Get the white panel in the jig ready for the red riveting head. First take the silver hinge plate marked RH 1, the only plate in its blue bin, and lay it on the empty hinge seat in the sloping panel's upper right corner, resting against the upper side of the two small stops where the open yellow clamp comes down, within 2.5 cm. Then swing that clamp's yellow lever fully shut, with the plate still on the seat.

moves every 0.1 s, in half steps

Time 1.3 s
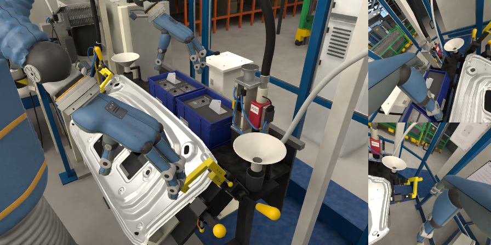C533 R469617376500600500598500480154t526483696i537667699m507668700r478668694e349485394 L488613536500600500402500521154t526517696i537333698m507332700r478331694e365488555

R497498498 L497496498
hold
Li501500500m501500500r500517502
R497496498 Li503500500m502500500r500566490
Li504500500m503500500r502594454
Lm503500500r504581417
Lr504538425
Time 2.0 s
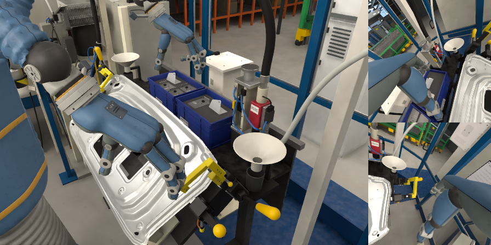C533 R469617376500600500598500479154t526483696i537667699m507668700r478668694e349485394 L488613536500600500402500521154t526517696i541333699m510332700r480428649e365488555

hold
hold
L497498500t500499500i501502501m500501500
L503504507500492500500t500491502i501513501m500509500
L510512517501482498500t500487502i500515501m500512500
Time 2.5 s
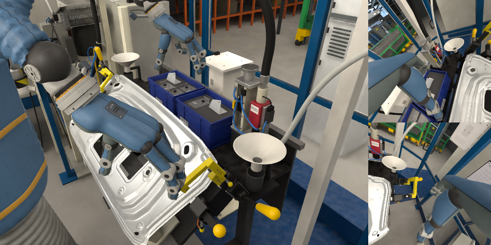C533 R469617376500600500598500479154t526483696i537667699m507668700r478668694e349485394 L489614536500600500402500520154t526516697i542337700m511335700r482436607e365488555

L520522527501470498500t500486502i500512500m500512500
L527532534501462498500t500491500i500510499m500512500
L532538542501456498500i500511500m500512500
L534542546501454498500i500512500m500512500
L535542547502452497500t500497498i500506500m500511500
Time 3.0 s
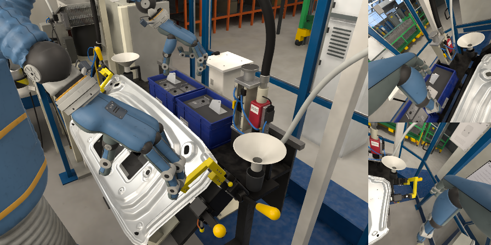C533 R469617376500600500598500479154t526483696i537667699m507668700r478668694e349485394 L493620542500600499400500498120t527500699i542357700m511353699r482436607e375485540

L535542547502452497500t500490500i500504500m500505500
L535542547504452498500t500487500m500504500
L535542547504452498500t500493501i500504500m500503500r500500498
L537548548504452498500t500499500i500501500m500501500r500500499
L540554551505452496500t500496500i500502500m500502500
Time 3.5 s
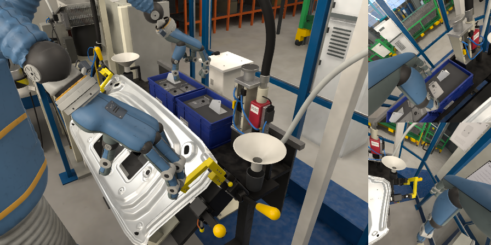C533 R469617376500600500598500479154t526483696i537667699m507668700r478668694e349485395 L502630553500600499407500463101t527490699i542364700m511363700r482436606e392489521

L541570553505456496500t500485499i500506500m500506499r500499496
L541584553504462498500t499500500i500499500m500501500r500500501
L537596551504472498500t500503500i500497500m500498500
L532598545504482498500t500507500
L525586535
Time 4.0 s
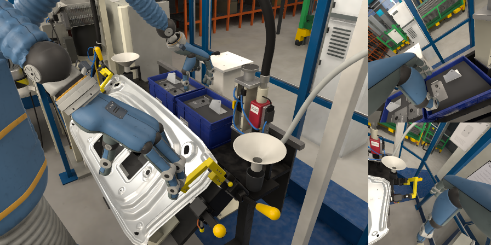C533 R469617376500600500598500479154t526483696i537667699m507668700r478668694e349485395 L510647564500600500419500441099t526488698i542363700m511363699r482436607e411504510

L516568526
L510540514503498495500
L501518506502498497500
hold
hold
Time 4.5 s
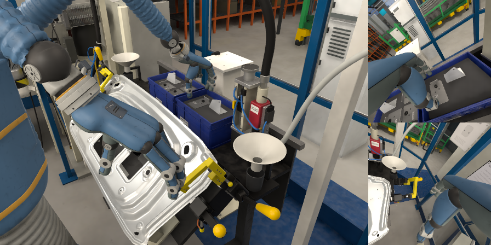C533 R469617376500600500598500479154t526483696i537667699m507668700r478668694e348485394 L513656567501600501420501440100t526488698i542363700m511362699r482436607e418511510

hold
hold
hold
hold
L496492499
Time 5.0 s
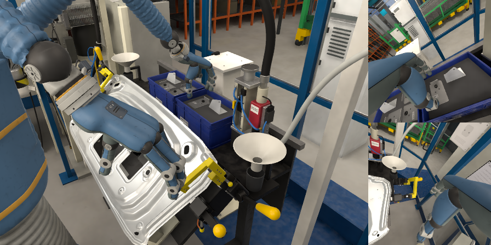C533 R469617376500600500598500479154t526483696i537667699m507668700r478668694e349485394 L513657567501600501420502440100t526488698i542363700m511362699r482436607e418511510

L494490498
hold
hold
L497496498
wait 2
L501516496500506500500
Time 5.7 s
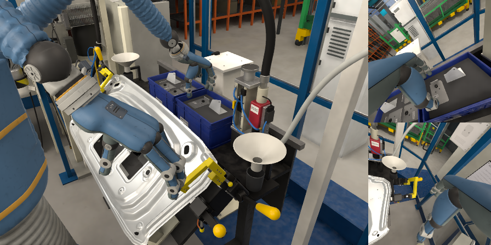C533 R469617376500600500598500479154t526483696i537667699m507668700r478668694e349485394 L512656567501600501420502440100t526488698i542363700m511362699r482436607e417510510

L505536493500510500500
L505554493500512500500
L503556495
L501548496
L497538498500502497500
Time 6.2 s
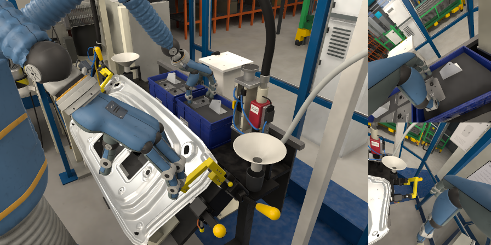C533 R469617376500600500598500479154t526483696i537667699m507668700r478668694e349485394 L513666567501600501417501444100t526488698i542363700m511362699r482436607e421516515

L497522498
hold
hold
L497498498
hold
hold
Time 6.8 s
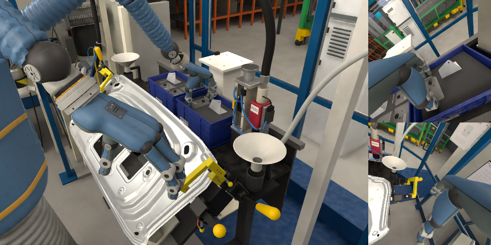C533 R469617376500600500598500479154t526483696i537667699m507668700r478668694e349485394 L513669567501600501417502445100t526488698i542363700m511363699r482436607e422518516

Lt500494500i500505500m500505500
hold
Li500505500
Lt500495500i500505500m500505500
Lt500495500i500505500m500505500
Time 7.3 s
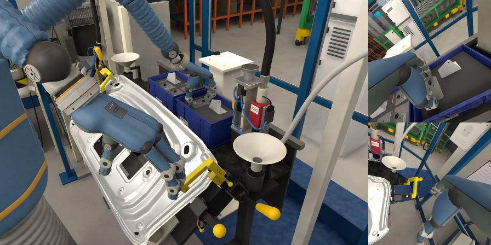C533 R469617376500600500598500479154t526483696i537667699m507668700r478668694e349485394 L513669566501600500417501445091t526485698i542368700m511368699r482436607e422518516

Li500505500m500505500
Lt500495500i500505500m501500500
Lt500495500i500499500
Lt500495500
Lt500495500i500498500
Lt500495500
Lt500495500
Lt500495500
